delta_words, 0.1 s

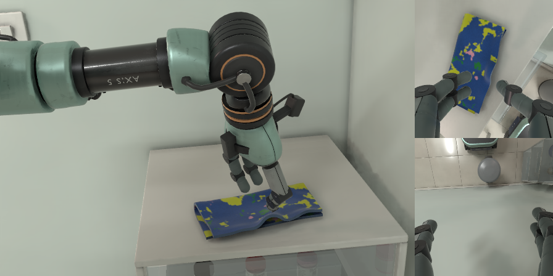R 257 -9 6, 0 100 0, -6 0 100, 126, tips 0 -75 146, 12 74 147, -12 74 147. L 53 327 586, 11 93 36, 51 26 -82, 34, tips 0 26 146, 12 -25 147, -12 -25 147. Camera 1277, -3 38 93, 100 7 0

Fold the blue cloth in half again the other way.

R right 0 tipaway 0 L left 10 up 4 away 5 tipnear 1 ccw 9 close 1t500500500i500500500m500500500
